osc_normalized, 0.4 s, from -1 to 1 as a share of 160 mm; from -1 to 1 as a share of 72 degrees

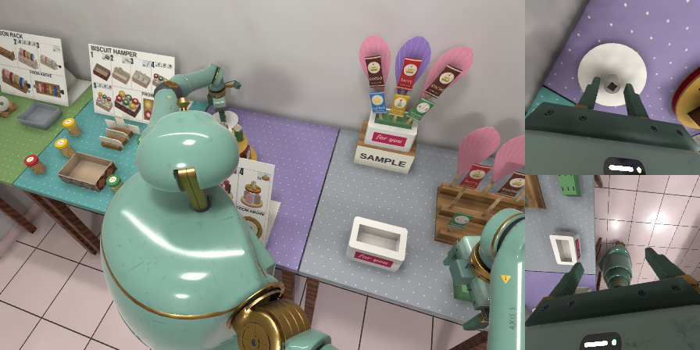R 412 -370 378, 0 0 -100, -58 -82 0, 110. L 425 674 41, 0 0 -100, -41 -91 0, 44. Base. Camera 16 -371 1049, 29 53 -79, 83 -55 -6

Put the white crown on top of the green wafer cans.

[0.000, 0.000, 0.000, 0.000, 0.000, 0.000, -1.00, -0.002, 0.002, -0.069, 0.000, 0.000, 0.000, 0.21, 0.000, 0.000, 0.000]
